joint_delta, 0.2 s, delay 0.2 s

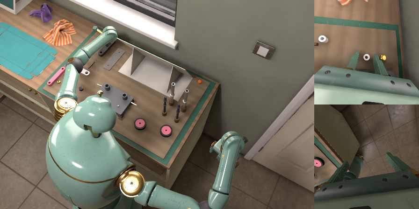R joints 112 69 -73 98 -143 145 152, 498 -416 986, 0 0 -100, 0 -100 0, 110. L joints 84 53 -60 53 74 -112 -53, 593 641 829, -5 57 -82, 100 8 0, 40. Torso joints 187. Base. Camera -4 -502 2248, 34 35 -88, 72 -69 0

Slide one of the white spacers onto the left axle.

L500500500499500501499460 B500500500
